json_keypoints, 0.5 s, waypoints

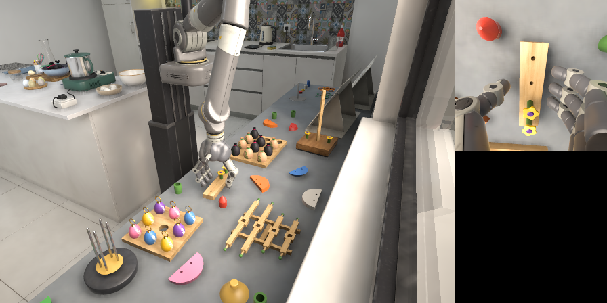R 340 -289 839, -3 1 -100, -99 -10 3, 65, tips 0 -48 176, 30 41 178, 0 41 178, -30 41 178. Base. Camera 839 -1044 1451, -45 76 -48, 87 49 -3
{"arm": {"points": [343.0, -289.3, 958.8, 382.2, -284.3, 837.7, 297.3, -293.0, 840.0], "thumb": [0.0, -47.7, 176.2], "index": [30.3, 41.2, 177.8], "middle": [0.0, 41.0, 178.2], "ring": [-30.3, 41.3, 178.2]}, "base": [0.0, 0.0, 0.000]}

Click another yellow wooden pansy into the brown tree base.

{"arm": {"points": [343.2, -285.9, 999.5, 378.7, -266.1, 879.4, 296.8, -273.1, 882.2], "thumb": [0.0, -44.4, 176.0], "middle": [0.0, 40.8, 178.2], "ring": [-30.3, 42.0, 178.2]}, "base": [-0.1, 0.0, 0.000]}
